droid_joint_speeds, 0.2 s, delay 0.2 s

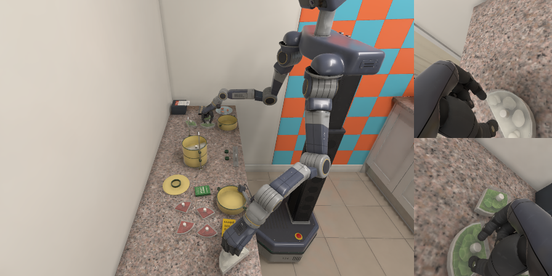R joints 57 24 -52 71 22 -49 -6, 540 -343 43, 0 0 -100, 100 -7 0, 14, tips 15 25 125, 16 65 126, 7 44 64, -10 42 58, -21 41 52. L joints 82 32 -43 69 30 -58 -14, 417 601 101, 0 0 -100, -86 -51 0, 19, tips 15 -23 124, 15 -71 125, 6 -43 74, -10 -40 66, -21 -39 60. Torso joints 710. Base. Camera 474 1012 872, 4 -81 -58, -100 -3 -3

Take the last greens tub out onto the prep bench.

[0.01, 0.02, 0.01, 0.07, 0.00, -0.08, 0.01, 0.83, 0.000, 0.000, 0.000, 0.002, -0.022, 0.003, -0.001, 0.000, 0.014, 0.000, -0.001, 0.007, 0.000, 0.000, 0.000, 0.00, 0.00, 0.00, 0.00, 0.00, 0.00, 0.00, 0.80, 0.000, 0.000, 0.000, 0.000, 0.000, 0.000, 0.000, 0.000, 0.000, 0.000, 0.000, 0.000, 0.000, 0.000, 0.000, 0.000, 0.000, 0.000, 0.00]
